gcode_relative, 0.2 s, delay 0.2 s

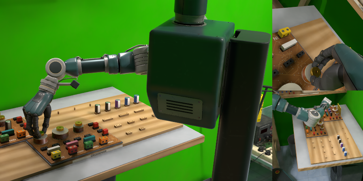R 561 -136 58, 0 -1 -100, 20 98 -1, 18, tips 15 30 124, 24 62 125, 7 63 125, -9 40 60, -21 40 54. Base. Camera -150 931 705, 31 -88 -36, -94 -35 4

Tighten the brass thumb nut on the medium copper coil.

G91 G1 X0.2 Y1.4 Z0.0 A0.1 B-0.1 C-19.3 S3.0
